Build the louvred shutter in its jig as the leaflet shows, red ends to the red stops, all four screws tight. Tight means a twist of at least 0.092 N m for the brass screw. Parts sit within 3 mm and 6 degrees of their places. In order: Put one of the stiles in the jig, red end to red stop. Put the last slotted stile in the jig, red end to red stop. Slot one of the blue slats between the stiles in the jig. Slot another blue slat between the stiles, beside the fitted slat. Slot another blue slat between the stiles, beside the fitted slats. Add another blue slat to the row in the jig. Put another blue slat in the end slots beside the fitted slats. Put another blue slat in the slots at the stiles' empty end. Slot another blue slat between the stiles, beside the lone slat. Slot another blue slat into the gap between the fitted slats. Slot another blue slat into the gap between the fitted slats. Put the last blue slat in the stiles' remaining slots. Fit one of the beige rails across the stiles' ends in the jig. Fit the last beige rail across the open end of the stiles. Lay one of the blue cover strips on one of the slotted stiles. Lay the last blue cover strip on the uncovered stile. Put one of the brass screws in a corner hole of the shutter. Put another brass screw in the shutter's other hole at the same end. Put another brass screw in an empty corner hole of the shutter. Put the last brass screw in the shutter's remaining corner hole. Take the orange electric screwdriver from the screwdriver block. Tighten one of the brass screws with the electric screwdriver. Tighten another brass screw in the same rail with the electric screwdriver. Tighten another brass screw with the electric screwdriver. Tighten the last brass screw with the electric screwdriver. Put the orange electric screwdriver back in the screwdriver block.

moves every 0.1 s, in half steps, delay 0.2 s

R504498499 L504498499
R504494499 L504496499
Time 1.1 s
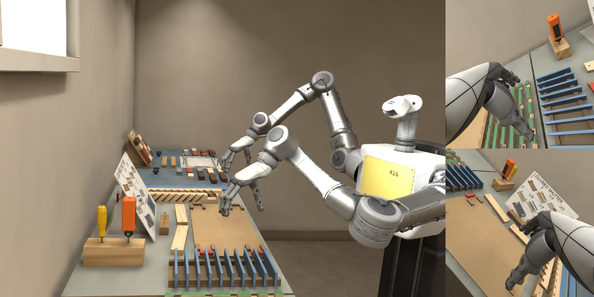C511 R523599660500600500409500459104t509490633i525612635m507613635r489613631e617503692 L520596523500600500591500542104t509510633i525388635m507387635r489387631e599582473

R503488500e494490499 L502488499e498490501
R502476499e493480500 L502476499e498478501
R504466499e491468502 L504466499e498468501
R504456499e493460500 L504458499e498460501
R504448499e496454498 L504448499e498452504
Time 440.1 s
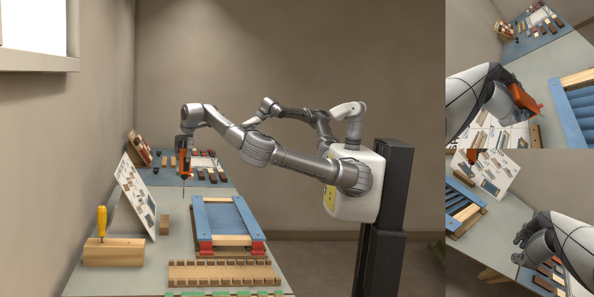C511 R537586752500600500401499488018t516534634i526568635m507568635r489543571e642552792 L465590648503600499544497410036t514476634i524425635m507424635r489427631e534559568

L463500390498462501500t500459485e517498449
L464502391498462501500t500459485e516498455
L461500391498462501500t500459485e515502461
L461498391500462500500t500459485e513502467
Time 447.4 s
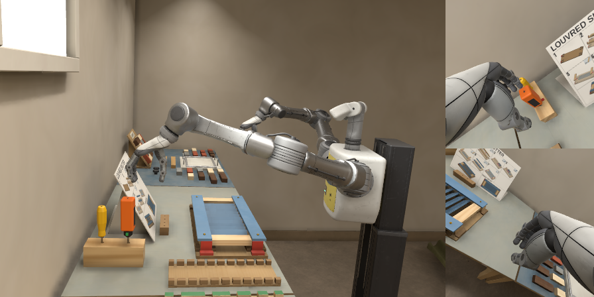C511 R538585752500600500401500488018t516534634i526568635m507568635r489543571e642553792 L446586554502600501600498508070t512492634i525407636m506406635r489406632e552555530

L538494506
L525494503
L513496500
hold
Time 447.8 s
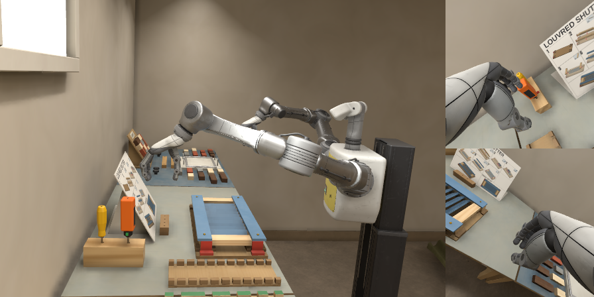C511 R537585752500600500401500488018t516534634i526568635m507568635r489543571e642552792 L456584555502600501600498508070t512492634i525407636m506406635r489406632e560554521

hold
hold
hold
hold
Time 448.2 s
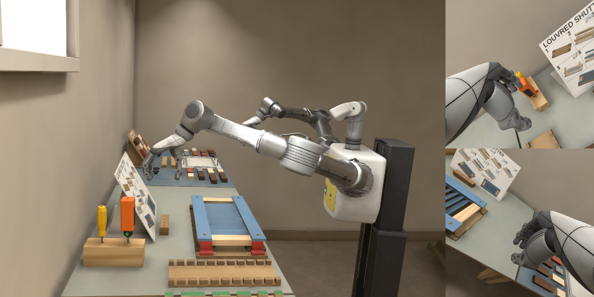C511 R537585752500600500401500488018t516534634i526568635m507568635r489543571e642552792 L457584555503600502600497508070t512492634i525407636m506406635r489406632e561553521

L502498499
hold
hold
hold
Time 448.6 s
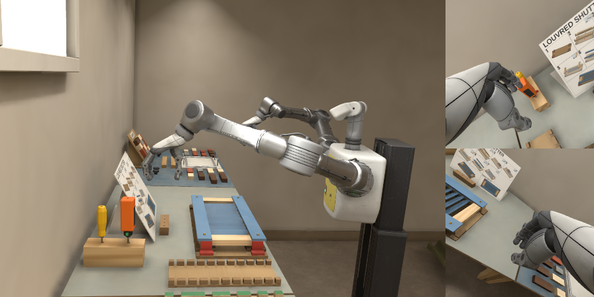C511 R537585752500600500401499488018t516534634i526568635m507568635r489543571e642552792 L457584555503600502600497508070t512492634i525407636m506406635r489406632e560553521

hold
hold
hold
hold
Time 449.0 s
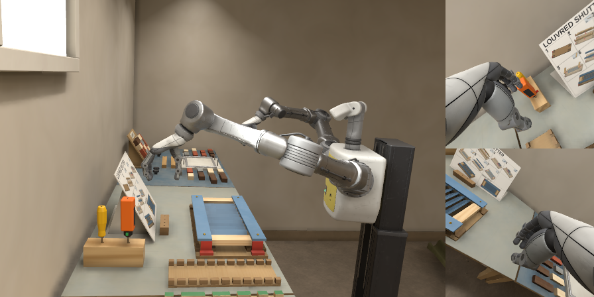C511 R537585752500600500401499488018t516534634i526568635m507568635r489543571e642552792 L457584555503600502600497508070t512492634i525407636m506406635r489406632e560553521

done
